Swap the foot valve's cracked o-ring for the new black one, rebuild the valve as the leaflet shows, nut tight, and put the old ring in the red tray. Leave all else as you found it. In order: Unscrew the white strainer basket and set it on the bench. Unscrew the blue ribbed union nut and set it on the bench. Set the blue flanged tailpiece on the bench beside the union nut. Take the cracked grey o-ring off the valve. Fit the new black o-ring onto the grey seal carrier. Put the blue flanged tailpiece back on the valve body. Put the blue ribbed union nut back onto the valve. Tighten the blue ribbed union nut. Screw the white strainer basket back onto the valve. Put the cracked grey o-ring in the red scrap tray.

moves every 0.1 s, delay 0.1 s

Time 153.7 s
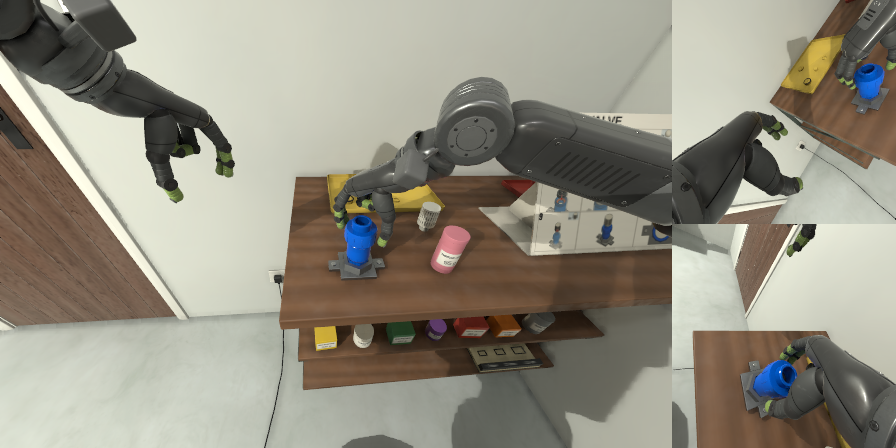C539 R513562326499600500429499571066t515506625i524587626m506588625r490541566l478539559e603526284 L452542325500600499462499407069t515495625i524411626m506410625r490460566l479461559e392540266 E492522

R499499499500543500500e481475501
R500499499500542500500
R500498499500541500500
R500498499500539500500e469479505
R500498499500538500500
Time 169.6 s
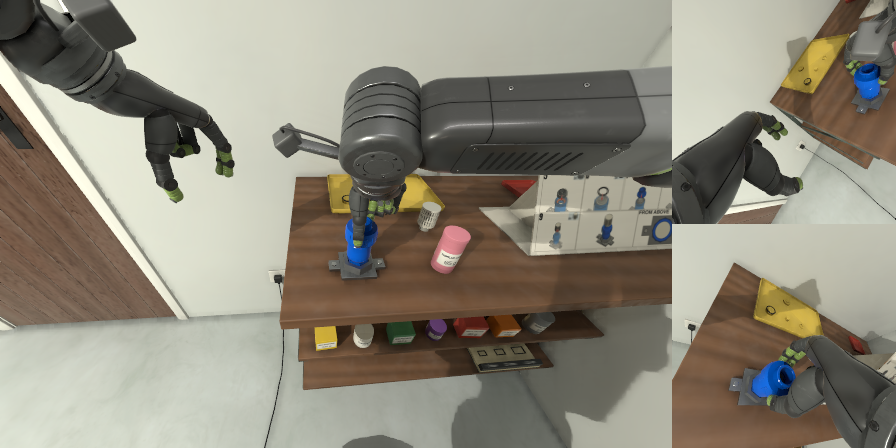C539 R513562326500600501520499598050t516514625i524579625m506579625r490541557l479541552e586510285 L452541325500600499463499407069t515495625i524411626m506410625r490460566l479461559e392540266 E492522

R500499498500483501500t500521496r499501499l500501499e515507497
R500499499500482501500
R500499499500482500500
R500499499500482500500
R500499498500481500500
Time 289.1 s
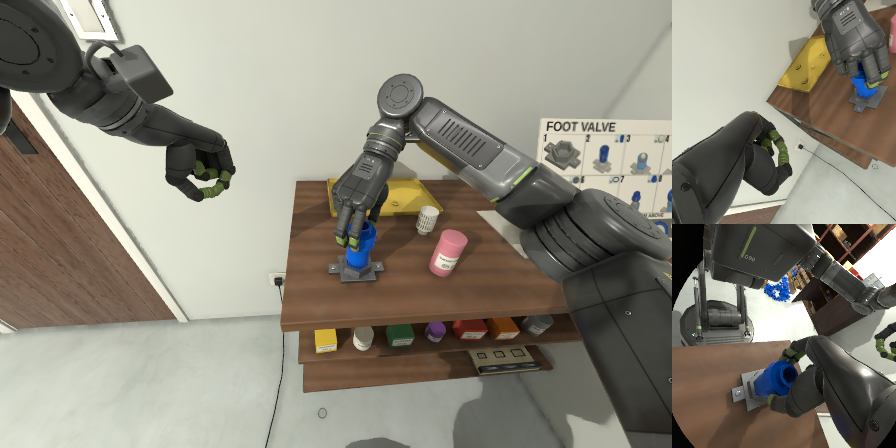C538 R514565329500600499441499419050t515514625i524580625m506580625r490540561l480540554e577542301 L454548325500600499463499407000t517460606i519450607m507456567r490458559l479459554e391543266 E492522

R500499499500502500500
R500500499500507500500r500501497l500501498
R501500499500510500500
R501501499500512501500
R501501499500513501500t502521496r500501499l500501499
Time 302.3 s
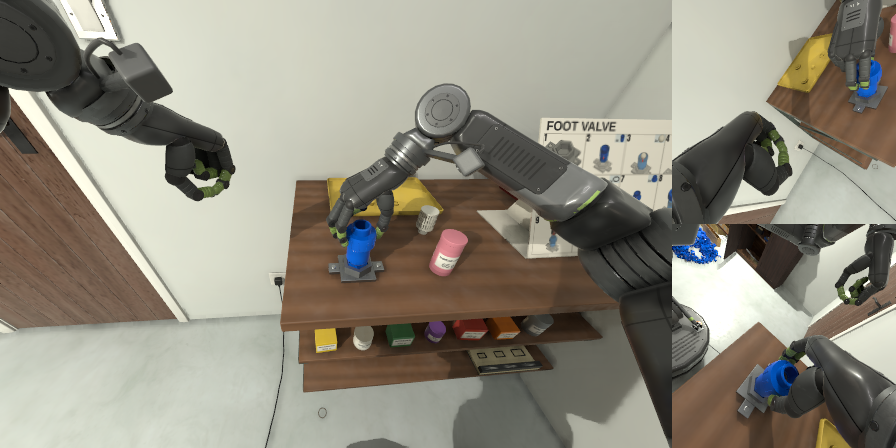C538 R514566328499600499402499480050t515514624i524579625m506579625r490543556l478542551e595544294 L454548325500600499463499407000t517460606i519450607m507456567r490458559l479459554e391543266 E492522

R501500499500520500500
R501500499500519500500
R501500499500520500500
R501500499500520500500
R501500499500521500500
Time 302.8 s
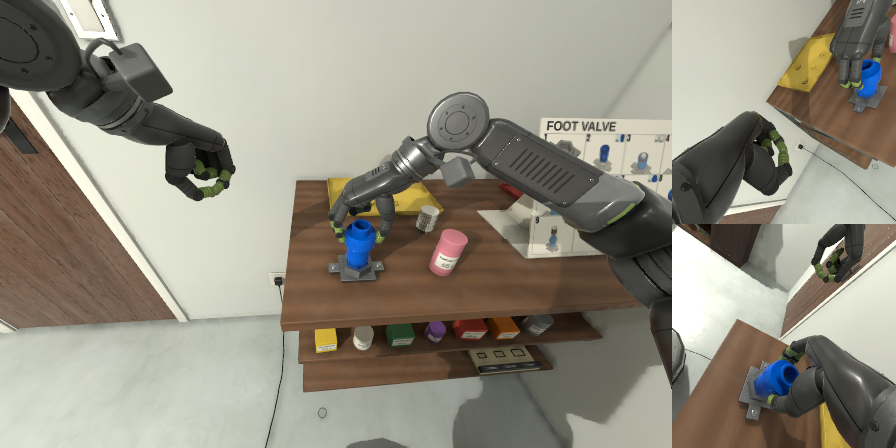C538 R514566328499600499401499514050t515514624i524579625m506579625r490543556l478542551e601543291 L454548325500600499463499407000t517460606i519450607m507456567r490458559l479459554e391543266 E492522

R500500499500521499500
R500500499500521499500
R501500499500520500500
R501500499500521500500
R501500499500521500500
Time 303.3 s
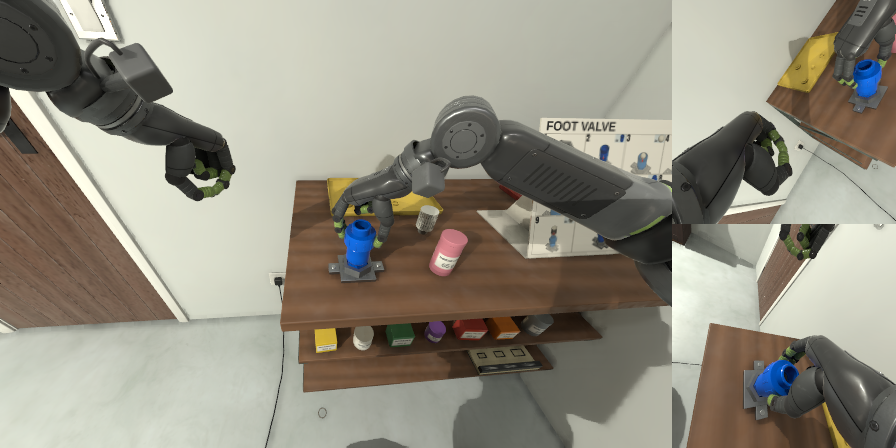C538 R514566328499600499413499548050t515514624i524579625m506579625r490543556l478542551e604540289 L454548325500600499463499407000t517460606i519450607m507456567r490458559l479459554e391543267 E492522

R501500499500521499500
R501500499500521499500
R500500499500521500500
R501500498500521500500
R501500499500521500500
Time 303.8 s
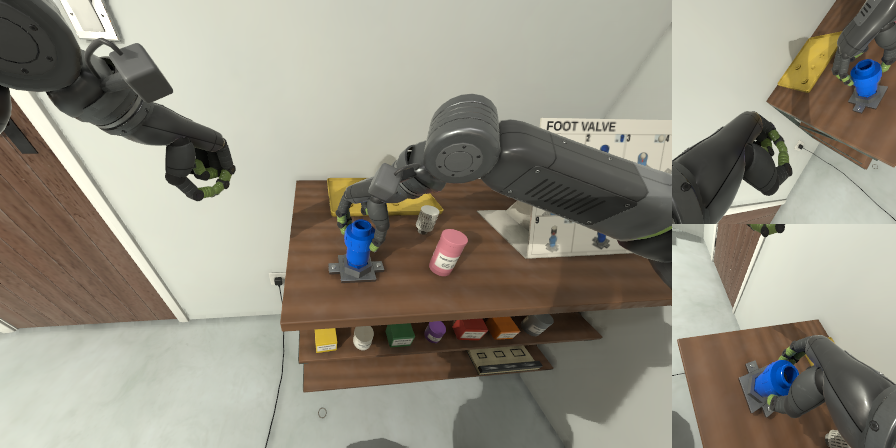C538 R513566328498600500436499577050t516514625i524579625m506579625r490543556l478542551e603536288 L454548326500600499463499407000t517460606i519450607m507456567r490458559l479459554e391543267 E492522

R500500499500520499500
R500500499500520499500
R500500499500520499500
R501500499500520500500
R501500499500520500500
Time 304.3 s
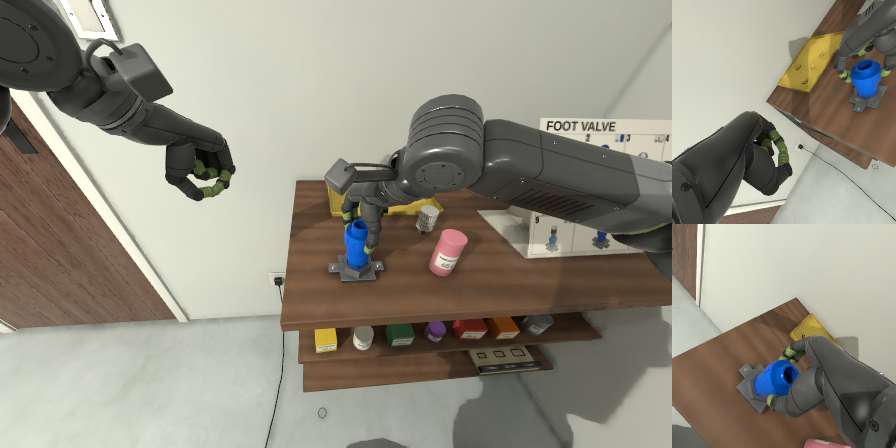C538 R513566328499600501466499594050t516514625i524579625m506579625r490543556l478542551e598532290 L454548326500600499463499407000t517460606i519450607m507456567r490458559l479459554e391543267 E492522

R501500499500519500500
R500500499500519500500
R500500499500519499500
R500500499499518499500
R501500499499517500500
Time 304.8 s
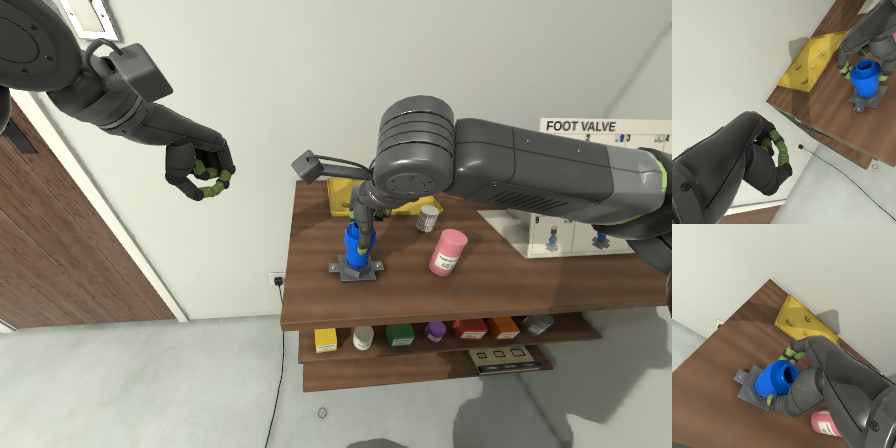C538 R513566328499600501498499600050t516514625i524579625m506579625r490543556l478542551e591528293 L454548326500600499463499407000t517460606i519450607m507456567r490458559l479459554e391543267 E492522

R501500499500517500500
R501500498500517500500
R500500499500516500500
R500500499499515500500
R501500499500515499500
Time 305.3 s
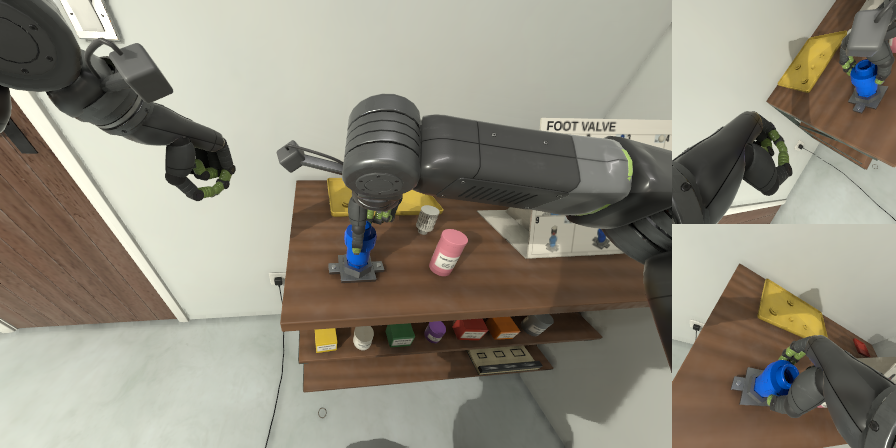C538 R512566328499600501526499596050t516514625i524579625m506579625r490543556l478542551e584526295 L454548325500600499463499407000t517460606i519450607m507456567r490458559l479459554e391543267 E492522

R501500499500514499500
R501500499500513500500
R501500499500513500500
R501500499500512500500t500521496
R500500499499509500500
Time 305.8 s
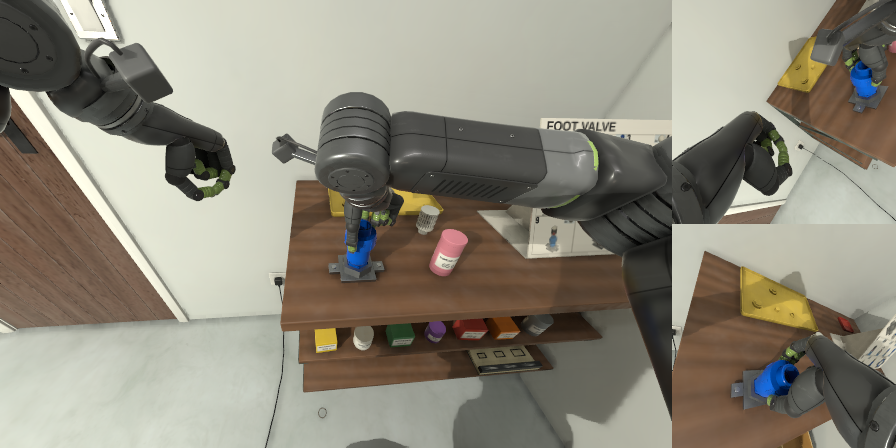C538 R512566328500600502548499588050t516514625i524579625m506579625r490543556l478542551e578525296 L454548325500600499463499407000t517460606i519450607m507456567r490458559l479459554e391543267 E492522

hold
hold
R501500498500500500500
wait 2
Rt501516498i499492499m500492499
Rt500505500i500497500m500497500
Rt500499500i500501500m500501500
Rt500499500i500501500m500501500
Rt500499500i500502500m500502500
Rt500498500i500502500m500502500
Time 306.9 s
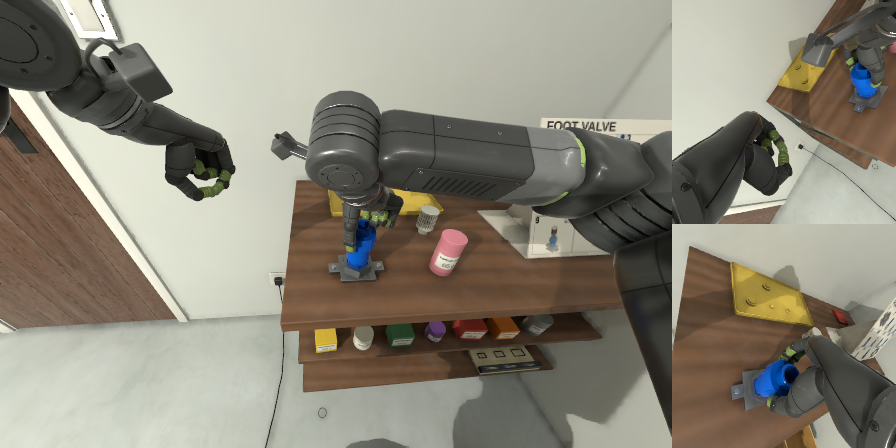C538 R512566327500600501552499586054t515512625i524581626m507581626r490543556l478542551e577525296 L454548325500600499463499407000t517460606i519450607m507456567r490458559l479459554e391543266 E492522

Rt500494500i499506500m500506500r500499501l500499501
Rt500494500i499506500r500499502
Rr500498506l501498505
Rr500499504l501499504
Rr501498504l501499506
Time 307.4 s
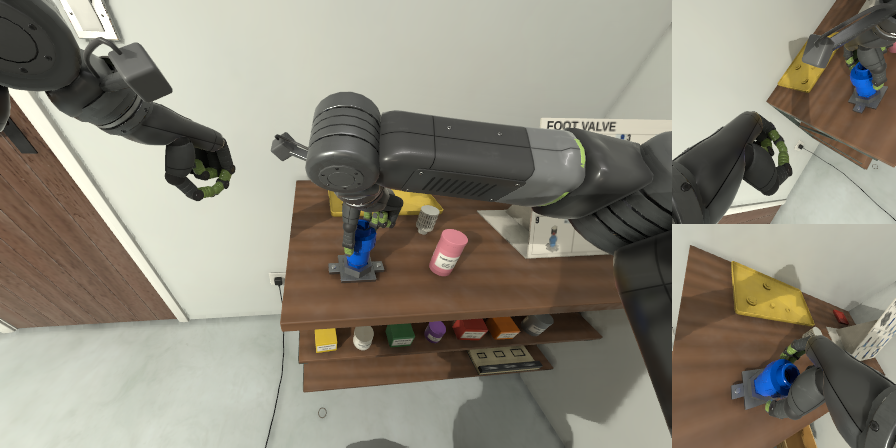C538 R512566327500600501551499586066t515506625i523587626m507587626r490541560l478540555e577525296 L454548325500600499463499407000t517460606i519450607m507456567r490458559l479459554e391543266 E492522

Rr500499505
Rl500499504
Rl500500502
Rr500500502l500500501
hold
R501499499500495500500e504496497
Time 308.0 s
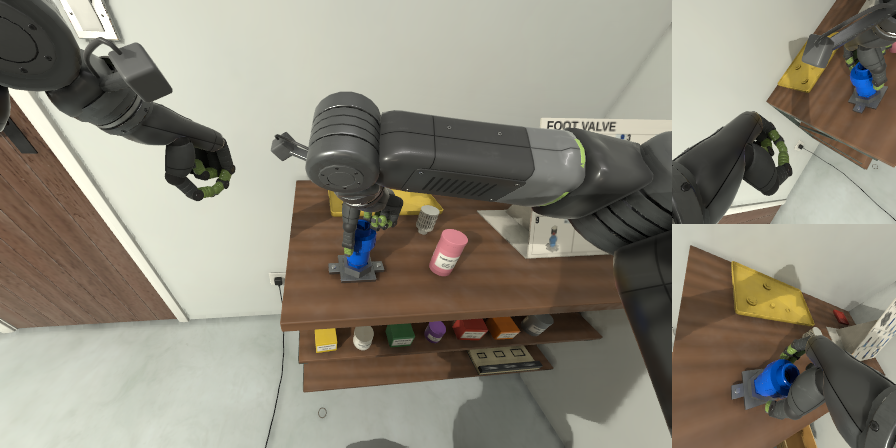C538 R512566327500600501551499586067t515506625i523587626m507587626r490540566l479539559e577525296 L454548325500600499463499407000t517460606i519450607m507456567r490458559l479459554e391543266 E492522

R501499499500485500500e513489491
R501499499500476500500e521485486
R501499499500472500500t500501500
R501499499500469501500e528504490
R501499499500466501500e530516494
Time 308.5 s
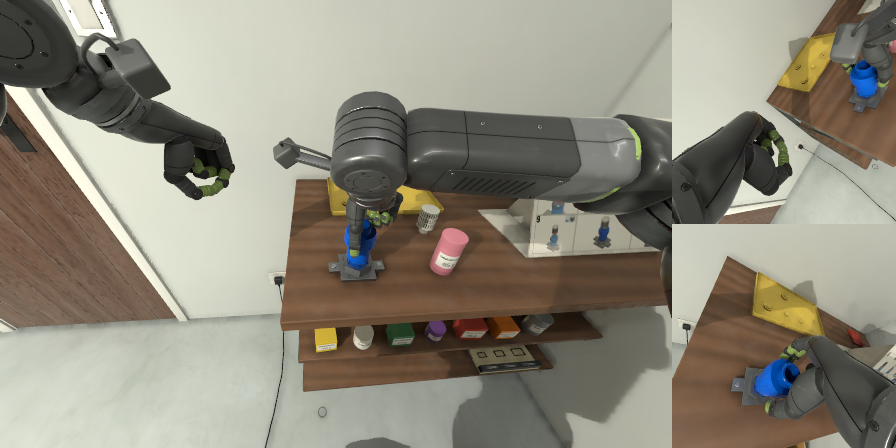C538 R513566327500600501520499598066t515506625i523587626m507587626r490540566l479539559e587521291 L454548325500600499463499407000t517460606i519450607m507456567r490458559l479459554e391542266 E492522

R501499499500463501500
R501499499501461500500
R501501500500460500500
R500499500500459500500
R500498500500458501500
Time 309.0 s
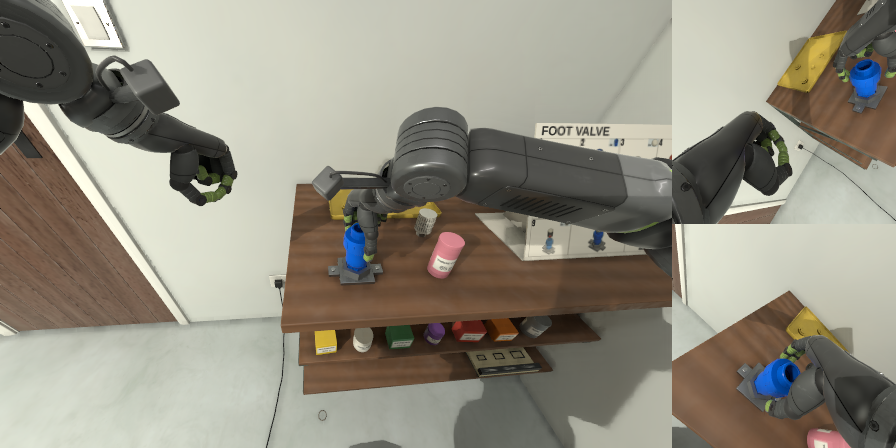C538 R513568328500600500456500590066t515506625i523587626m507587626r490540566l479539559e600533289 L454550327500600499463499407000t517460606i519450607m507456567r490458559l479459554e391544267 E492522

R500498499500458501500
R501499499500457501500
R500499499500456500500
R500499500501456500500e492514509
R500499500501457500500
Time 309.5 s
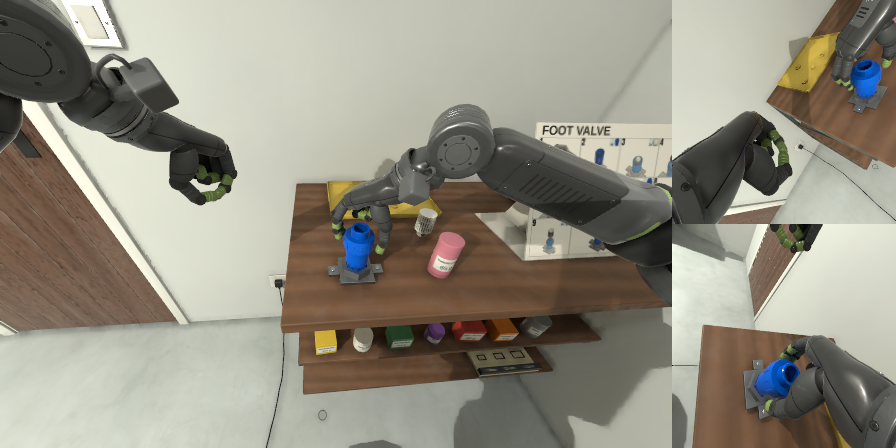C538 R513568329499600499407500536066t515506625i523588626m507587626r490540566l479539559e602542290 L454550326500600499463499407000t517460606i519450607m507456567r490458559l479459554e391544267 E492522

R500499499500457501500
R500499499500459500500
R500499499500460500500
R500499499500462500500e471500515
R500499499500464500500
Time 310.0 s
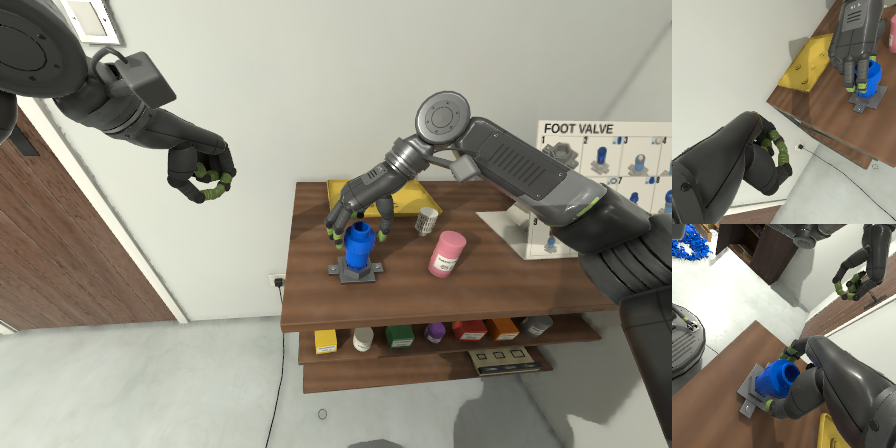C538 R514567329499600499406499466066t515506625i523588626m507587626r490540566l479539559e591546297 L454549326500600499463499407000t517460606i519450607m507456567r490458559l479459554e391543267 E492522

R500498499501467500500e471495512
R499499499500469500500
R500499498500472499500
R500499498500479499500
hold
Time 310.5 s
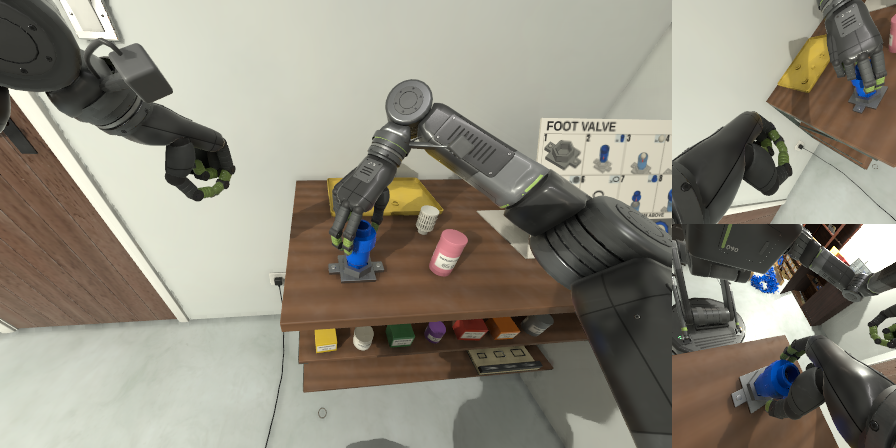C538 R514566329500600499437499422066t515506625i523588626m507587626r490540566l479539559e578544301 L454548325500600499463499407000t517460606i519450607m507456567r490458559l479459554e391543266 E492522

hold
R501499499500500500500
hold
Rt500502500i500498500m500497500
R500498499i500499500m500499500
Rt500508500i500497500m500496499r500501498l500500499
Rt500504500i500496500m500496500r500501500l501500500
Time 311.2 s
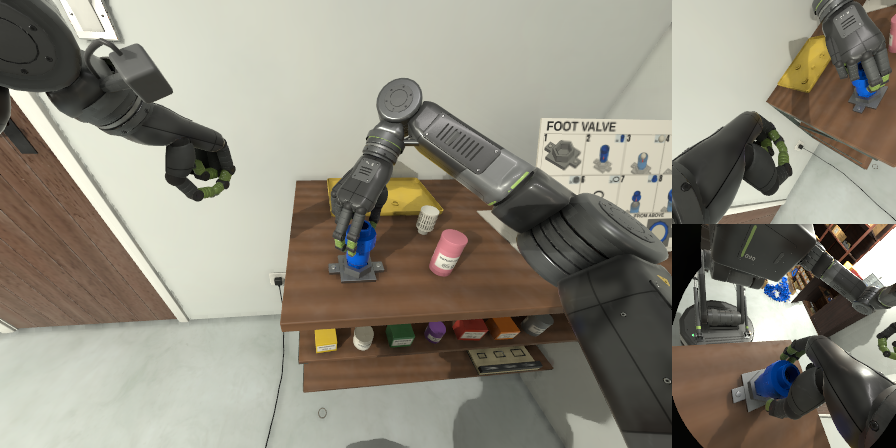C538 R513566329500600498441499419063t515508625i523586626m507585626r490540566l479539559e577544301 L454548325500600499463499407000t517460606i519450607m507456567r490458559l479459554e391543266 E492522

R500498499t500504500i500496500m500495500
Rt500499500i500496500m500495500r500500501l500500501
Ri500495500m500495500
Rm500499500
Ri500495500m500501500
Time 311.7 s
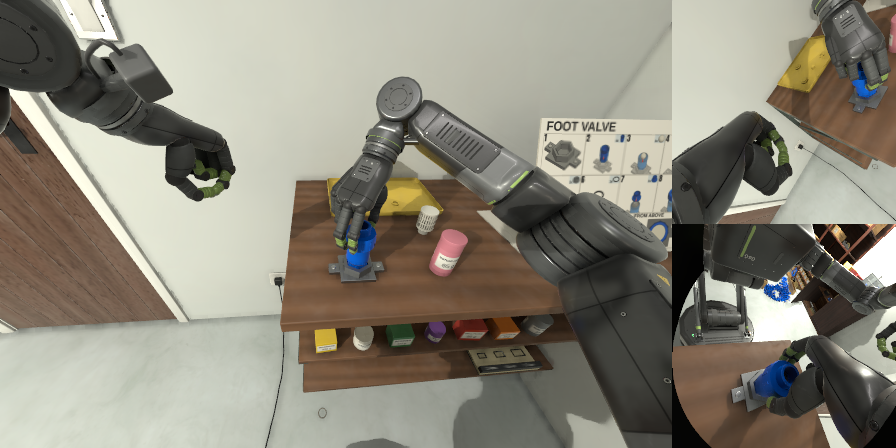C538 R513566329500600498441499419054t515510625i523580626m507580625r490541566l479539560e577544301 L454548325500600499463499407000t517460606i519450607m507456567r490458559l479459554e391543266 E492522

Rt500502500i500499500m500499500
Rt500510499i500496499m500494499r500500498l500500498
Rt501518498i499492499m500491498r500500497
Rt501521497i499490498m499490497l501500497
Rr500500497
R500499498501502500500t501521497i499488499m500488498r500500497l501501497
R500500499501507500500
R501500499500510500500r500500497l500500498
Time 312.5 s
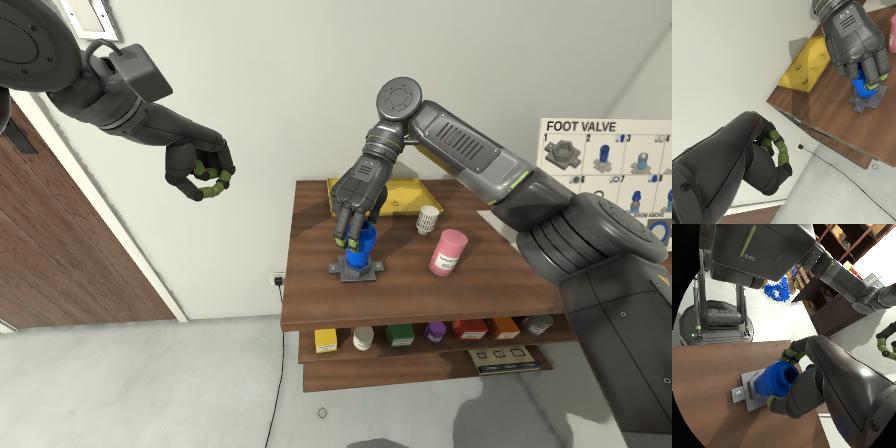C538 R513566329500600499440499420050t515513624i524578625m506578625r490541561l479540556e578544301 L454548325500600499463499407000t517460606i519450607m507456567r490458559l479459554e391543266 E492522

R501501499500512500500i499489498l500500498
R501501499500513500500
R501501500500514500500t502521497m499489497r500501497l500501498
R501501500500515500500
R501500499500515500500
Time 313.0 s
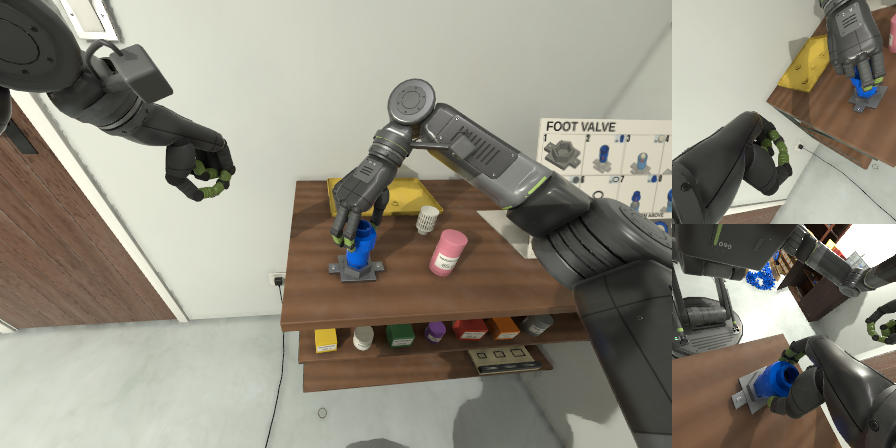C538 R513566329500600499424499435050t515512624i524577625m506578625r490541558l479541553e584545300 L454548326500600499463499407000t517460606i519450607m507456567r490458559l479459554e391543267 E492522

R501500499500516500500r500501499l500501498
R501501500500517500500
R501501499500517500500
R501500499500517500500t503522497r499501499
R501500499500518500500
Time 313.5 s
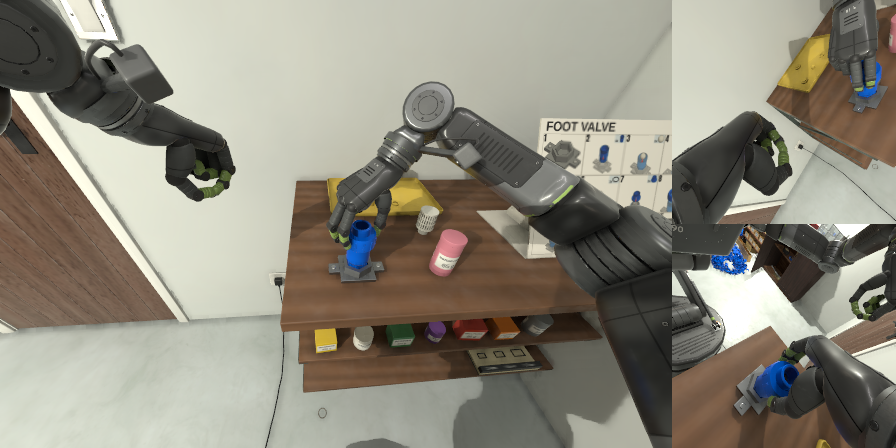C538 R513566329500600499409499459050t514512624i524577625m506578625r490542557l478542551e591545297 L454548326500600499463499407000t517460606i519450607m507456567r490458559l479459554e391543267 E492522

R501500499500519500500
R501501499500519500500
R501500499500519500500
R502500499500519500500
R501500499500520500500
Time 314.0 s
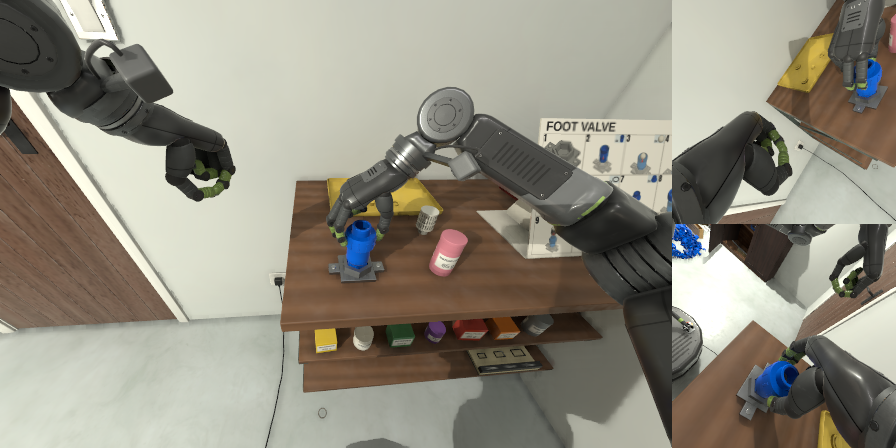C538 R513566328500600499401499490050t515512624i524577625m506578625r489543556l478542551e597545294 L454548326500600499463499407000t517460606i519450607m507456567r490458559l479459554e391543267 E492522

R501500499500520500500
R501500499501520500500
R501500499501520500500
R501501498500521500500
R501500498500521500500
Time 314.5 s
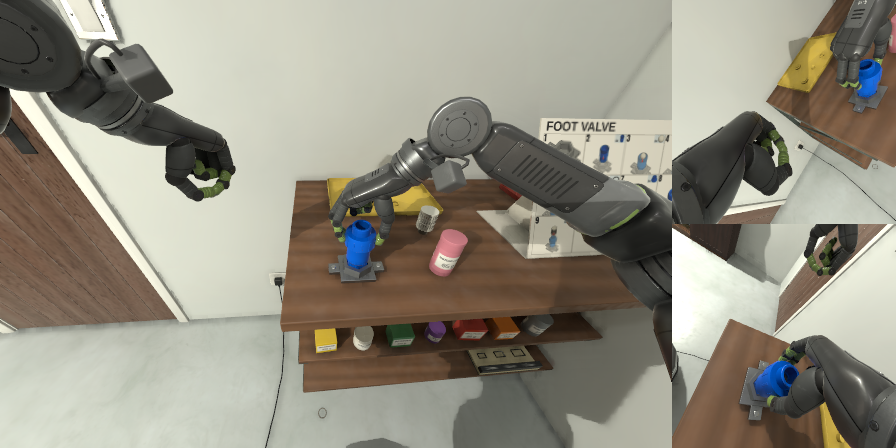C538 R513566328499600500403499524050t515513624i524578625m506578625r489543556l478542551e602543290 L454548325500600499463499407000t517460606i519450607m507456567r490458559l479459554e391543266 E492522

R501500499500521500500
R501500499500521500500
R501501498500521500500
R501500498500521500500
R501500498500521499500
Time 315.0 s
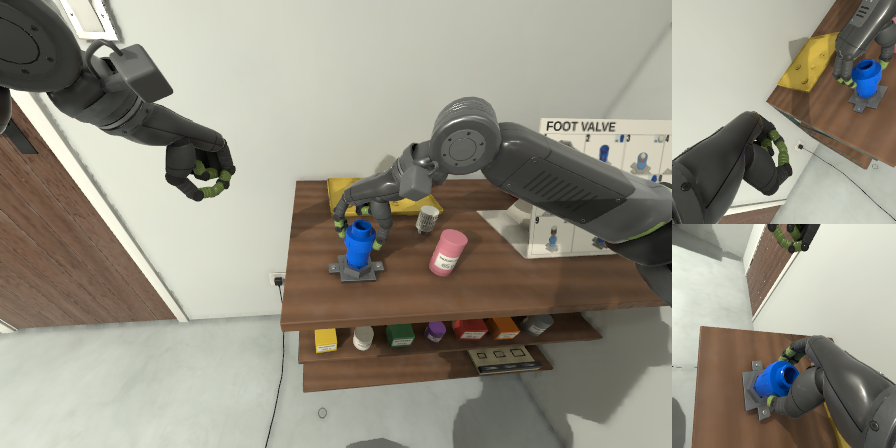C538 R513566328498600500418499557050t515513624i524578625m506578625r489543556l478542551e604540289 L454548326500600499463499407000t517460606i519450607m507456567r490458559l479459554e391543266 E492522

R501500499500521499500
R501501498500521499500
R500501498500521500500
R500500498500521500500
R500500498500520500500
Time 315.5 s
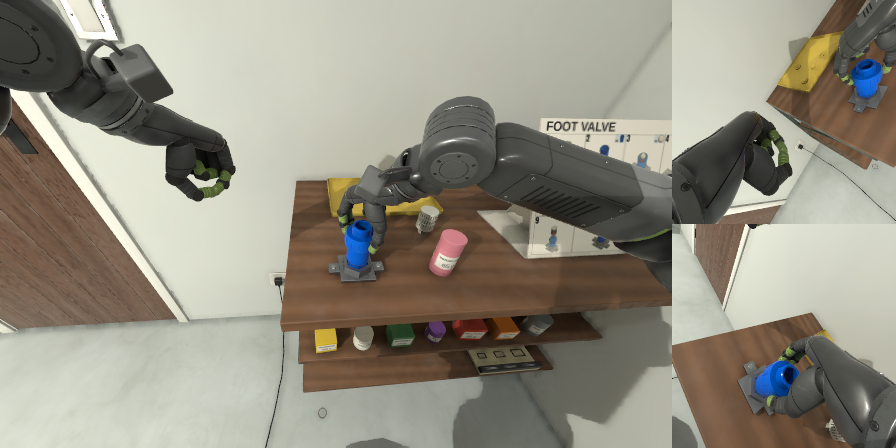C538 R513566328498600501444499583050t516513625i524578625m506578625r489543556l478542551e601536289 L454548326500600499463499407000t517460606i519450607m507456567r490458559l479459554e391543267 E492522

R500500498499520499500
R500500498499520499500
R500500499500520499500
R500501498500519500500
R500500498500519500500
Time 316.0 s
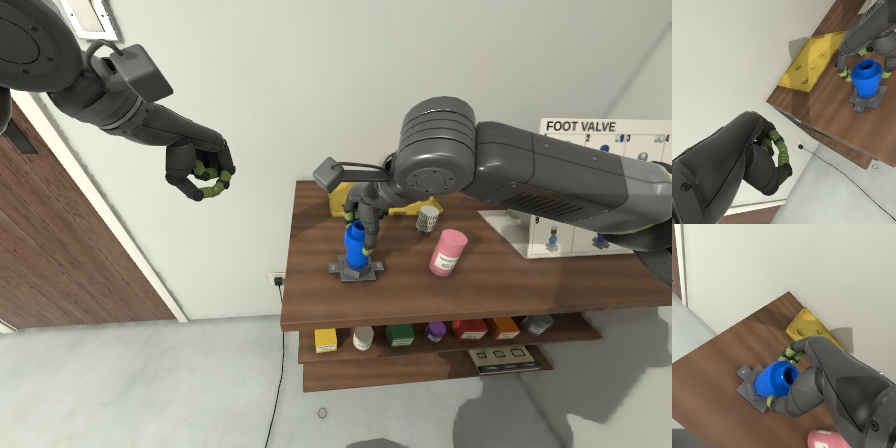C538 R513566328499600501476499597050t516513625i524578625m506578625r489543556l478542551e595532292 L454548326500600499463499407000t517460606i519450607m507456567r490458559l479459554e391543266 E492522

R500500498499518499500
R500500498499518499500
R500500498500518500500t501521496i498488498m501489497
R500500498500517500500
R500500498500516499500
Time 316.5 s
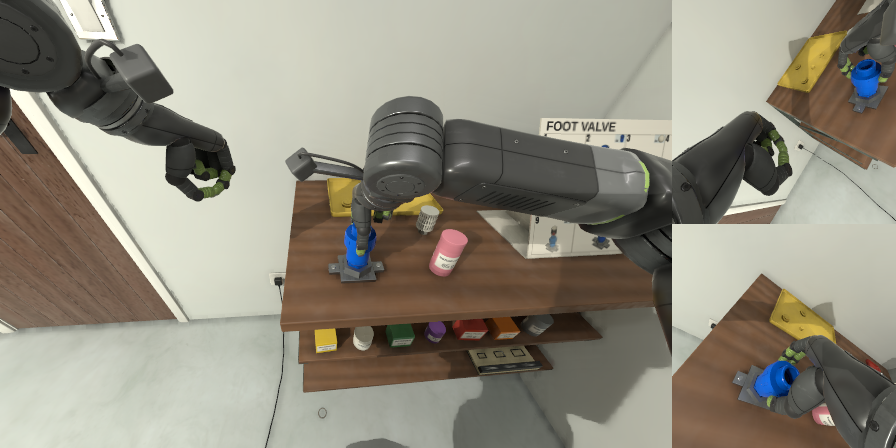C538 R513566327499600501507499600050t516513624i524578625m506578625r489543556l478542551e588529294 L454548325500600499463499407000t517460606i519450607m507456567r490458559l479459554e391543266 E492522

R500500498499516499500
R500501498499515500500
R500500498499515500500
R500500498500514500500
R500500498500513500500
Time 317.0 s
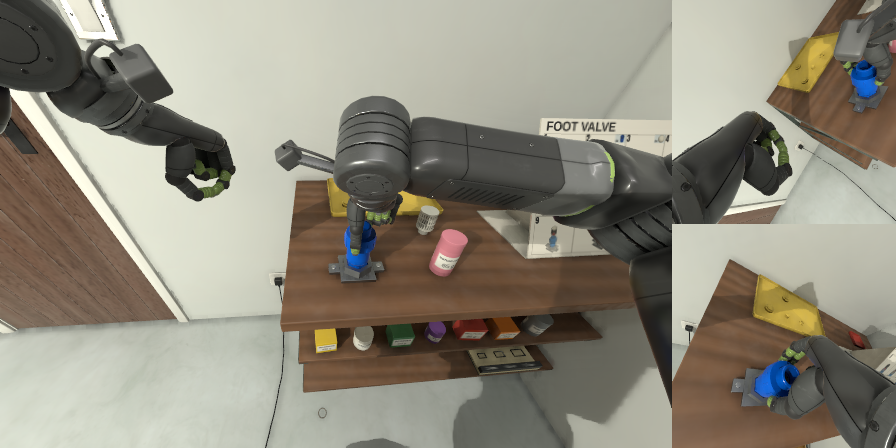C538 R512566328499600501534499594050t515513624i524578625m507578625r489543556l478542551e582527296 L454548325500600499463499407000t517460606i519450607m507456567r490458559l479459554e391543266 E492522

R500500498499512500500
R500500499499512500500
R500500498499509499500
R500500498
R500500498499501500500
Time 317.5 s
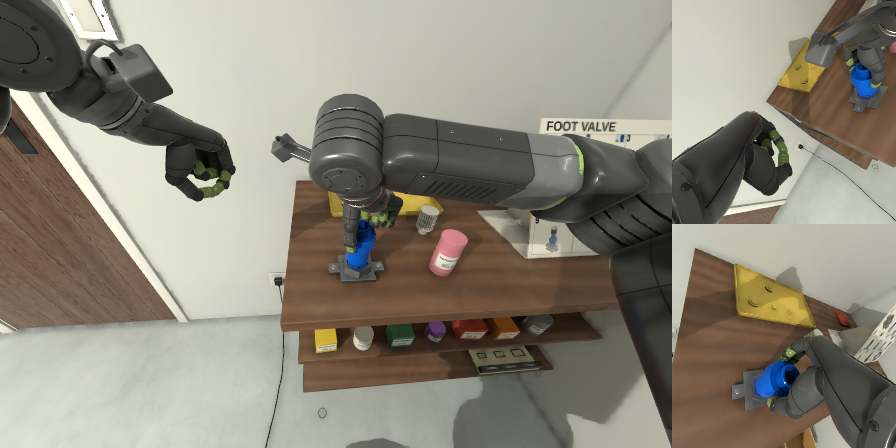C538 R512566328500600501551499586050t515513624i524578625m507578625r489543556l478542551e577526297 L454548325500600499463499407000t517460606i519450607m507456567r490458559l479459554e391543266 E492522

hold
hold
R500501498500500500500
hold
hold
R501499499500500500500
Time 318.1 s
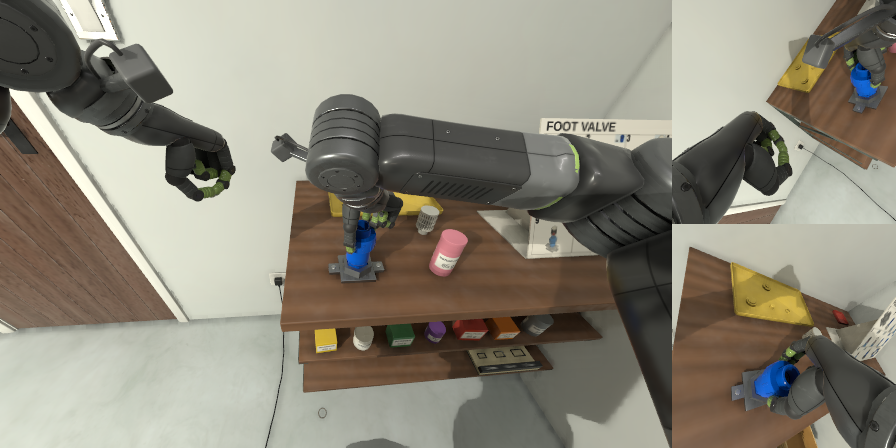C538 R512566328500600502552499586050t515513624i524578625m507578625r489543556l478542551e577527297 L454548325500600499463499407000t517460606i519450607m507456567r490458559l479459554e391543266 E492522

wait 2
R500499499
Rt502518498i499490499m499491498
Rt501508500i499496500m500496500
Rt500499500i500501500m500501500
Rt500499500i500501500
Rt500498500i500502500m500502500
Rt500498500i500502500m500502500
Rt500496500i500505500m500505500
Rt500495500i500507500m500507500r501498503l500499501
Rt500497500r500498506l501498505
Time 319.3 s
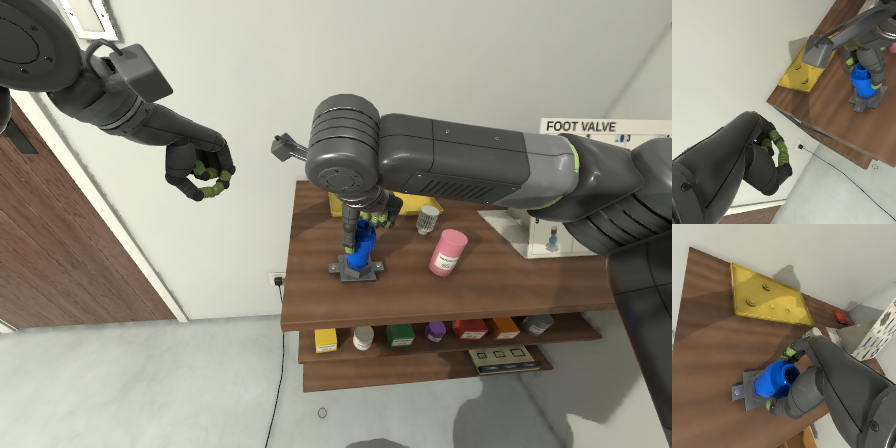C538 R512566328500600502552499586060t515508624i524583625m507583625r489543556l478542551e577527297 L454548325500600499463499407000t517460606i519450607m507456567r490458559l479459554e391543266 E492522

Rr500499505l500498504
Rr500500503l501499506
Rr500500502
Rr500500502l501499504
Rr500500502l500500502
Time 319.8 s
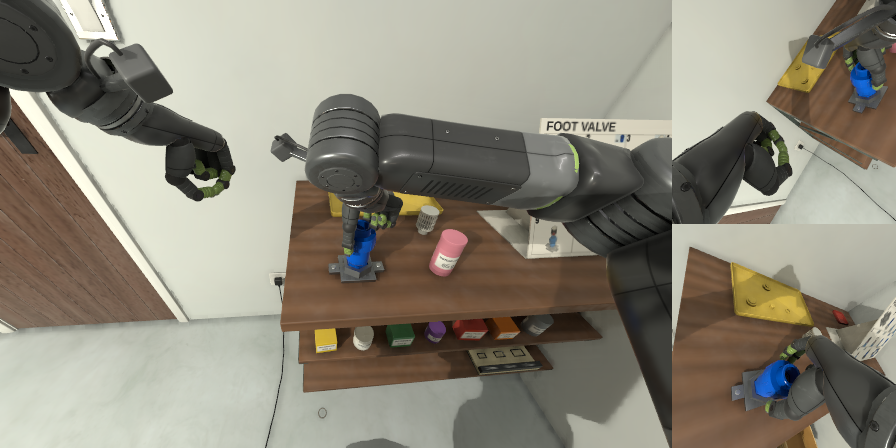C538 R512566328500600502552499586066t515506624i524587625m507587625r490541562l479540558e577527297 L454548325500600499463499407000t517460606i519450607m507456567r490458559l479459554e391543266 E492522

Rr500500502
Rr500500502l500500501
Rr500500502
hold
R501499499
R501499499499500500500
hold
R501499499
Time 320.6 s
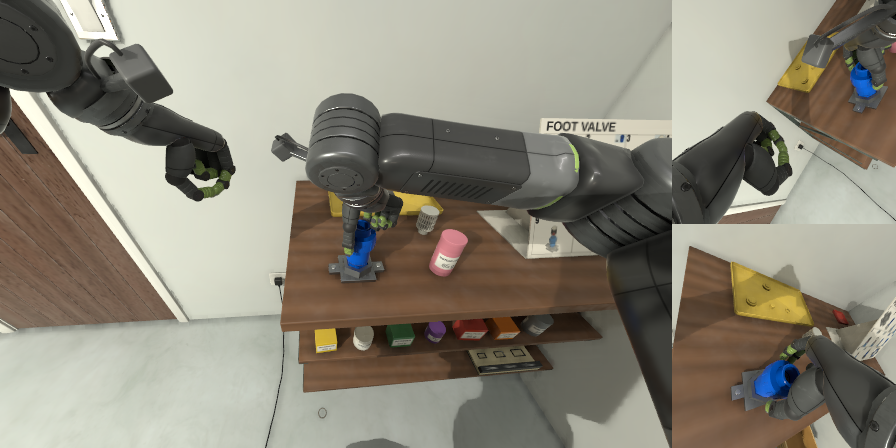C538 R512566328500600501552499586066t515506624i524587625m507587625r490541566l479539560e577527297 L454548325500600499463499407000t517460606i519450607m507456567r490458559l479459554e391543266 E492522

hold
hold
R501500499500490500500e509493495
R500500498500479500500e518485488
R501499498501473500500e524487486
R501499498500470500500
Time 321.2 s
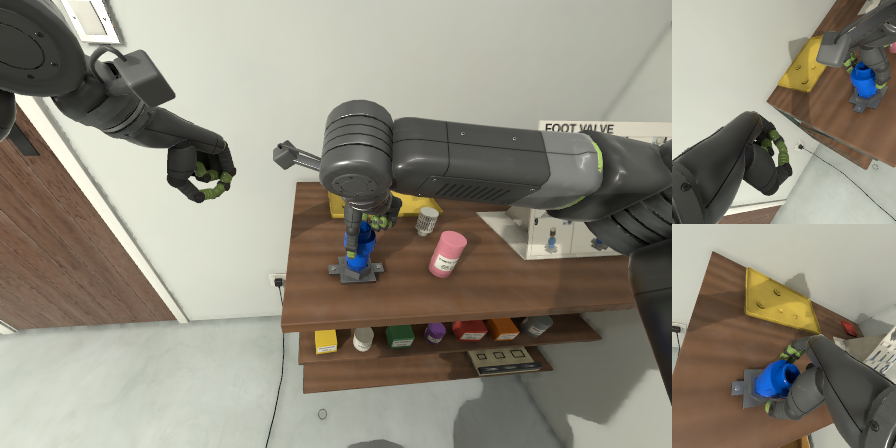C538 R512567328500600501531499595066t515506624i524587625m507588625r490541566l479539560e583523294 L454549326500600499463499407000t517460606i519450607m507456567r490458559l479459554e391543267 E492522

R501499500500467501500
R500499500500465501500
R501499499500463501500
R501498499500461500500
R501498499500459500500
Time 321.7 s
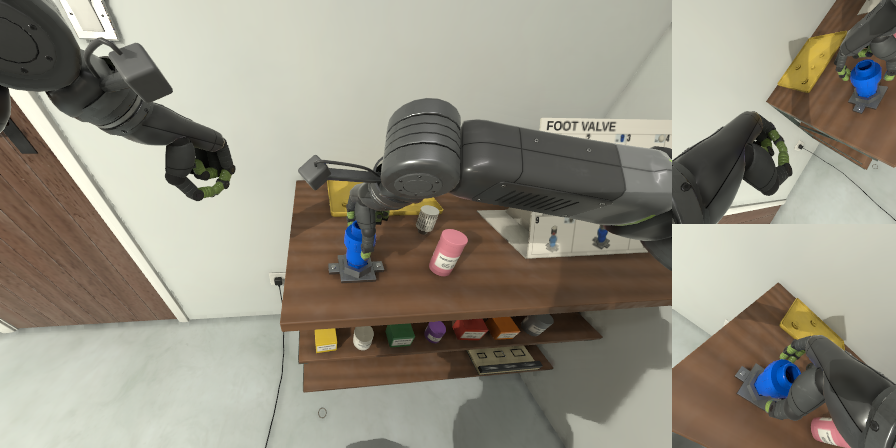C538 R513566327499600500469500595066t515506624i524587625m507588625r490541566l479539560e597530290 L454548325500600499463499407000t517460606i519450607m507456567r490458559l479459554e391543267 E492522

R501499499500458500500
R501499499500458501500
R501499499500457501500
R500498499500456501500e503516502
R500499499501456500500
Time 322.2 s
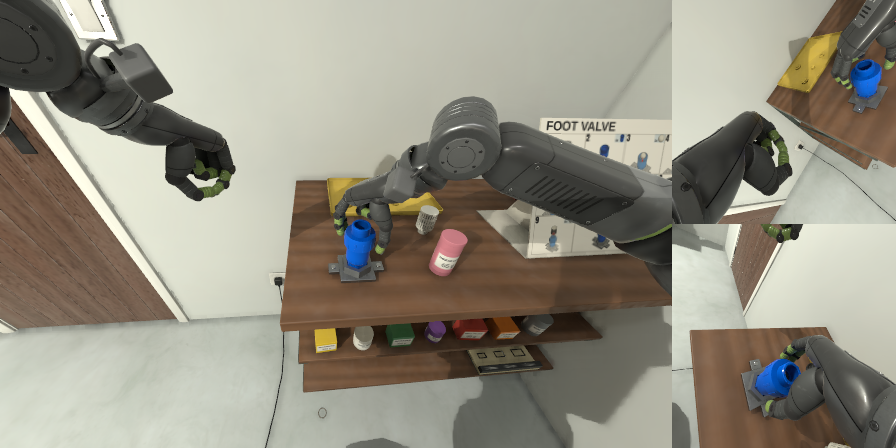C538 R514566328499600499413500549066t515506624i524587625m507588625r490541566l479539560e604540288 L454548325500600499463499407000t517460606i519450607m507456567r490458559l479459554e391543266 E492522

R500499499501457500500
R500500499500457500500
R499499499500458500500
R499499499500460500500e474506516
R500500499500461500500
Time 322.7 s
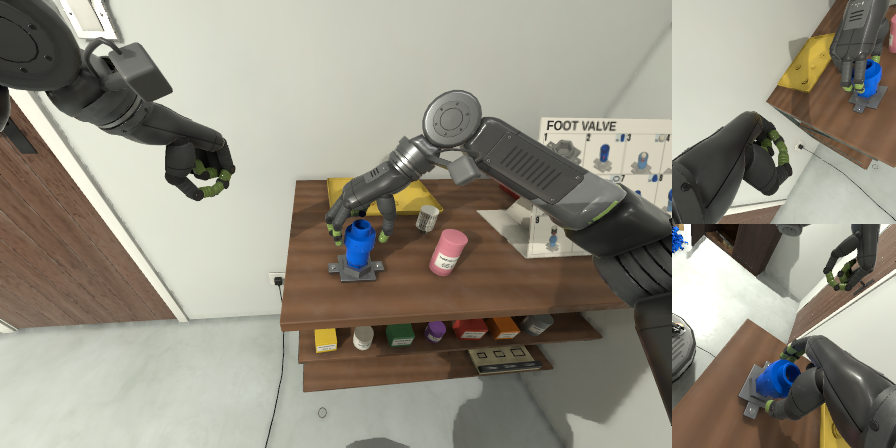C538 R514566328499600499402499479066t515506624i524587625m507588625r490541566l479539560e595545295 L454548325500600499463499407000t517460606i519450607m507456567r490458559l479459554e391543266 E492522

R500500499500463500500e471498514
R500499499500465500500
R500498499501467500500
R500499499501471500500e471497509
R500499499500475500500
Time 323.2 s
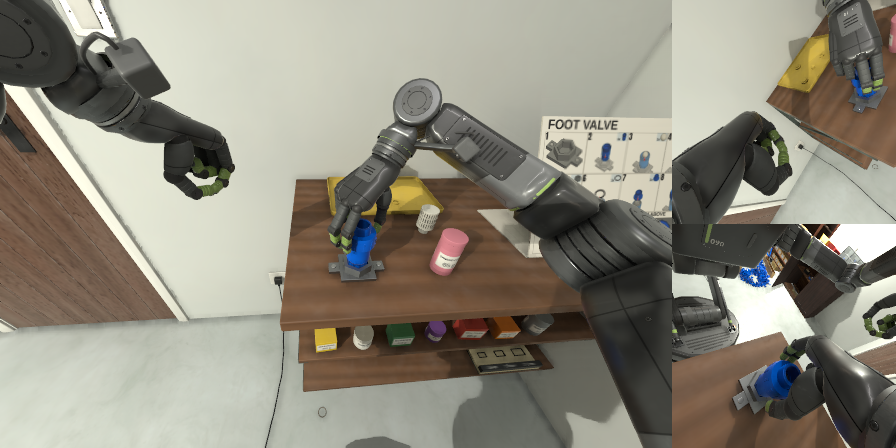C538 R514566329499600499431499428066t515506624i524587625m507588625r490541566l479539560e581545300 L454548325500600499463499407000t517460606i519450607m507456567r490458559l479459554e391543266 E492522

R500499499500484499500
hold
hold
hold
hold
R500496499t500502500m500499500
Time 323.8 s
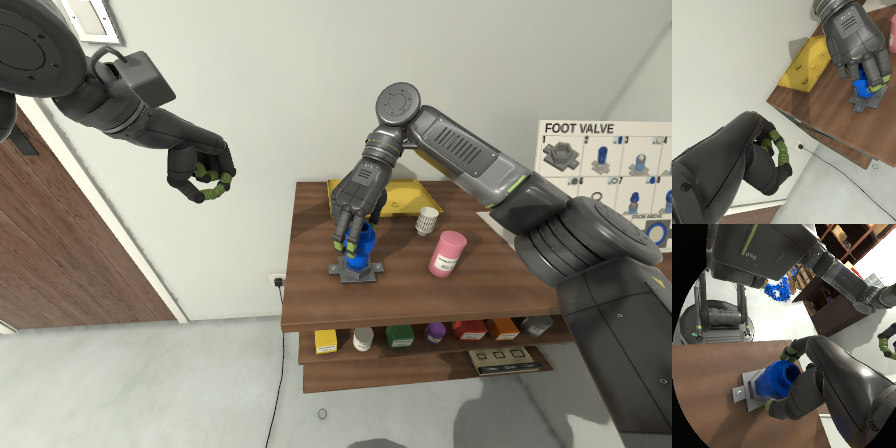C538 R513567329500600499442499419066t515506624i524587625m507588625r490541566l479539560e577545302 L454549326500600499463499407000t517460606i519450607m507456567r490458559l479459554e391543266 E492522

R500494499t500507500i500497500m500497500r500500499l500500499
Rt500503500i500498500m500498500r500499500l501500500
Rt500505500i500495500m500495500l501500500
Rt500504500i500495500m500495500r500500501l500500501
Ri500495500m500495500
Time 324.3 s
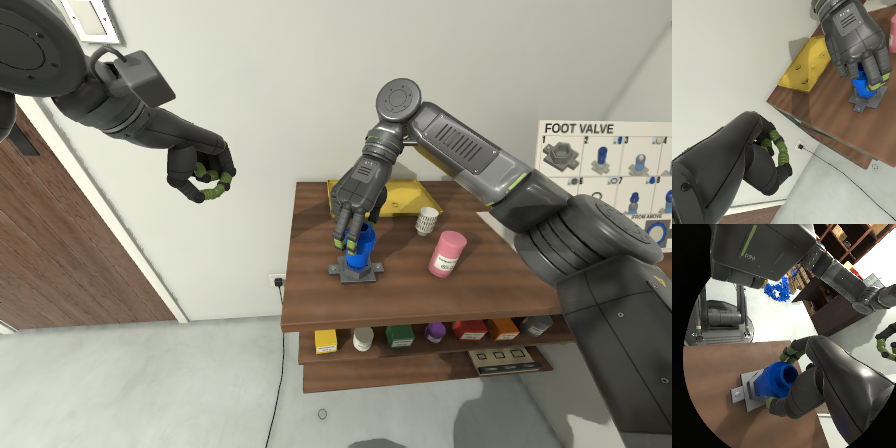C538 R513566329500600499442499419058t515511624i524584625m507584625r490540566l479539560e576544302 L454549326500600499463499407000t517460606i519450607m507456567r490458559l479459554e391543266 E492522

Rt500499500i500495500m500495500
Ri500495500m500499500
Rt500501500i500499500l500500499
Rt500511499i499498499m500497499r500500499l500500498
Rt501519498i499494499m500492498r500500497l501500497
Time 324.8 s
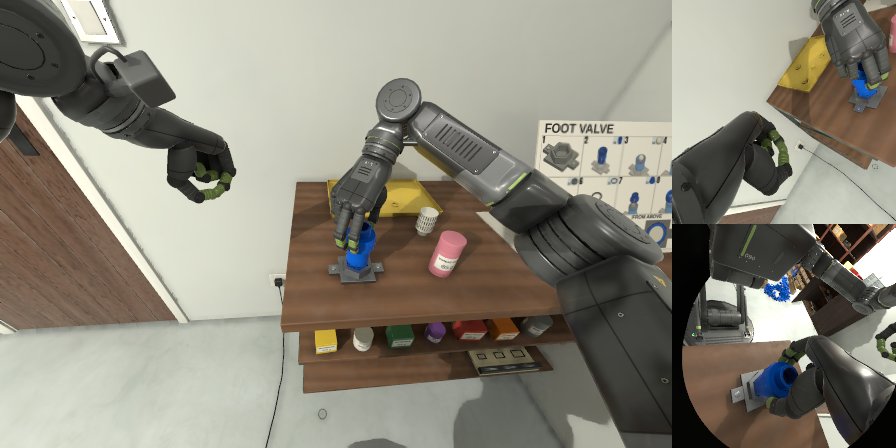C538 R513566329500600499441499419054t515511624i524579626m507580626r490540566l479539560e576544302 L454549326500600499463499407000t517460606i519450607m507456567r490458559l479459554e391543267 E492522

Rt501522497i499491499m499490498
Rt501520497i499490499r500500497l501501497
R500498499t501521497i499489499m500488498r500500497
Rl500500498
Rr500500497l500500498
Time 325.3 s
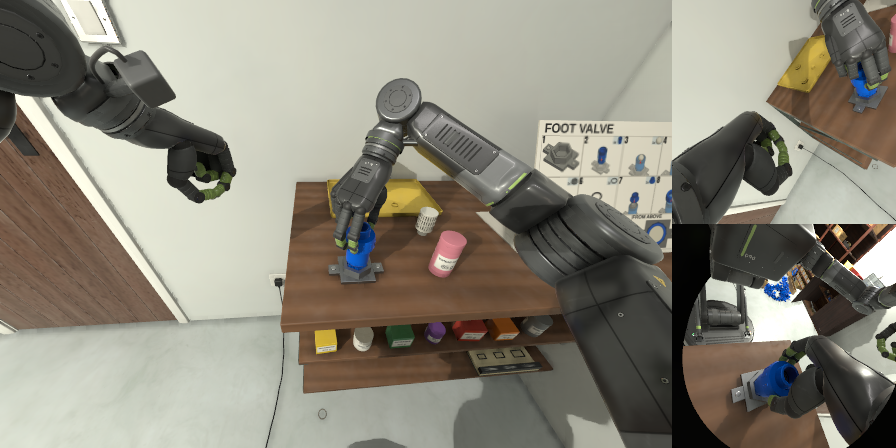C538 R513566330500600499441499419050t515514624i524579625m506579625r490540562l479540556e576544302 L454549326500600499463499407000t517460606i519450607m507456567r490458559l479459554e391543266 E492522

Rl500500498
R501499499500503500500
R501500499500507500500m499490497r500501497l500501498
R501500499500510500500
R501501499500512500500
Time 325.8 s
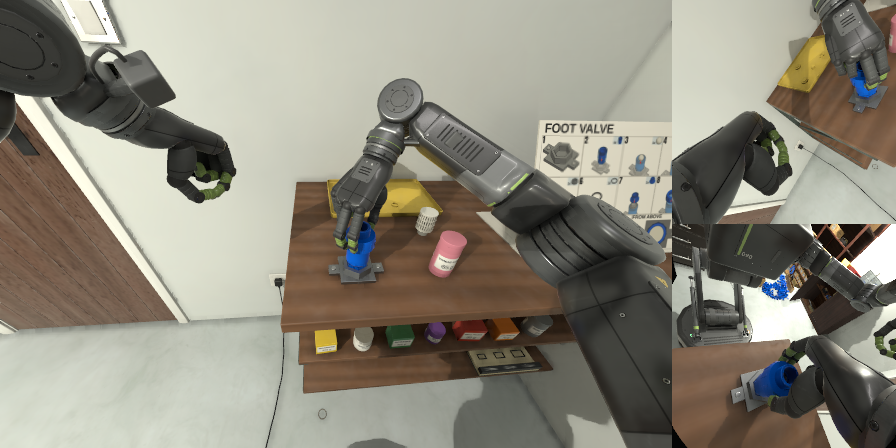C538 R513566330500600499437499423050t515513624i524579625m506579625r490541558l479540553e578545301 L454549326500600499463499407000t517460606i519450607m507456567r490458559l479459554e391543266 E492522

R500501499500513500500r500501498l500501499
R500501499500514500500
R500501499500514500500
R500501499500515501500m500490498r499502499
R501500500500516501500
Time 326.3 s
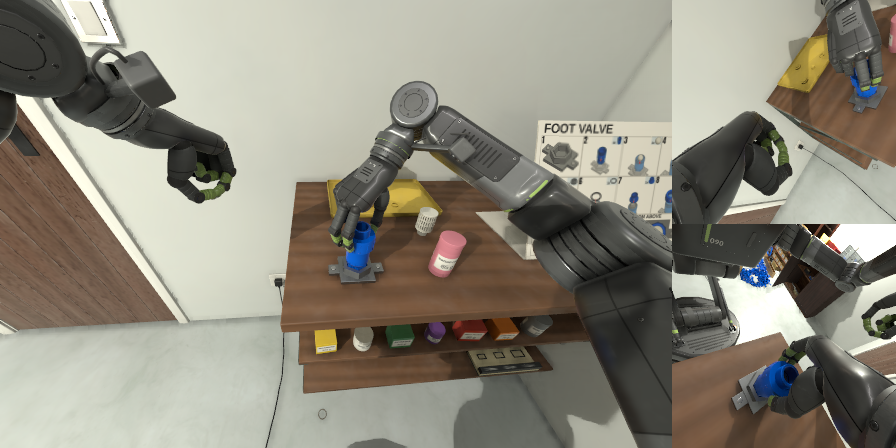C538 R513566329500600499421499439050t514513624i524578625m506579625r490542556l478542551e585546300 L454549326500600499463499407000t517460606i519450607m507456567r490458559l479459554e391543267 E492522

R501500499500517500500
R500500499500517500500
R500500499500517500500
R500500499500517500500
R501500499501518500500
